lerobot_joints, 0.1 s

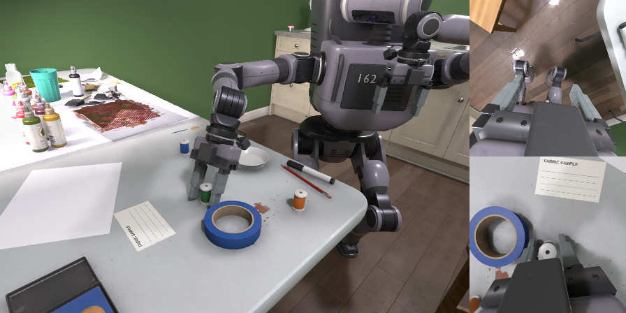R joints 87 58 -84 66 -109 72 -141, 591 -523 20, 38 -22 -90, -50 -87 0, 43. L joints 117 5 -87 92 -63 94 -91, 340 -32 154, 0 0 -100, 0 -100 0, 94. Torso joints 161. Camera 1089 -453 391, -88 -1 -48, -3 100 4
{"right_j1.pos": 86.9, "right_j2.pos": 58.2, "right_j3.pos": -83.5, "right_j4.pos": 65.6, "right_j5.pos": -109.2, "right_j6.pos": 72.2, "right_j7.pos": -140.8, "right_grip.pos": 45, "left_j1.pos": 116.6, "left_j2.pos": 4.6, "left_j3.pos": -87.2, "left_j4.pos": 91.8, "left_j5.pos": -63.3, "left_j6.pos": 93.7, "left_j7.pos": -91.1, "left_grip.pos": 100, "t1.pos": 160.8}

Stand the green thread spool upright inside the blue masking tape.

{"right_j1.pos": 86.7, "right_j2.pos": 58.3, "right_j3.pos": -83.6, "right_j4.pos": 65.8, "right_j5.pos": -109.3, "right_j6.pos": 72.0, "right_j7.pos": -140.7, "right_grip.pos": 34, "left_j1.pos": 116.6, "left_j2.pos": 4.6, "left_j3.pos": -87.2, "left_j4.pos": 91.8, "left_j5.pos": -63.3, "left_j6.pos": 93.7, "left_j7.pos": -91.1, "left_grip.pos": 100, "t1.pos": 160.8}
